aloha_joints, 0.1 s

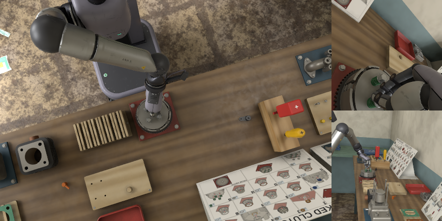R joints 153 -3 55 108 -66 -66 116, 419 74 115, 1 0 -100, 88 -48 0, 0, tips 22 35 103, 19 44 105, 4 48 105, -8 36 46. Torso joints 621. Base. Camera 548 61 1122, -11 3 -99, 31 95 0
[2.668, -0.048, 0.951, 1.886, -1.153, -1.151, 2.025, 0.00, 0.022, 0.035, 0.103, 0.019, 0.044, 0.105, 0.004, 0.048, 0.105, -0.008, 0.036, 0.046, 0.621, 0.000, 0.000, 0.000]

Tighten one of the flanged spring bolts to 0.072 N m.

[2.656, -0.134, 0.935, 1.775, -1.011, -1.281, 2.155, 0.00, 0.016, 0.052, 0.095, 0.018, 0.036, 0.101, 0.004, 0.036, 0.099, -0.008, 0.036, 0.047, 0.620, 0.000, 0.000, 0.000]
